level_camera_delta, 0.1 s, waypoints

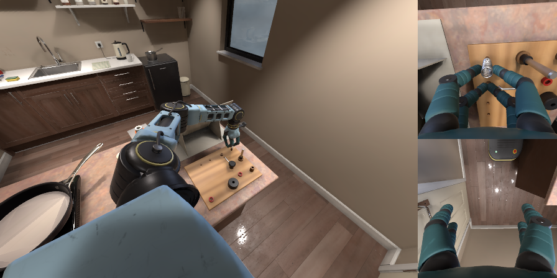R 493 301 -57, 0 100 0, -53 0 85, 112, tips 19 -66 131, 19 66 131, -19 66 131, -19 -66 131. L 123 597 556, 0 100 0, 48 0 -87, 15, tips 18 15 131, 19 -16 131, -19 -5 131, -19 7 131. Base. Head 58 45. Camera 1586, 0 71 71, 100 0 0

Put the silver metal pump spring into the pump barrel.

R500500500500500500500 L492453495499500501486t500496498i500508498m500507497r500492497 B500500500 E499500
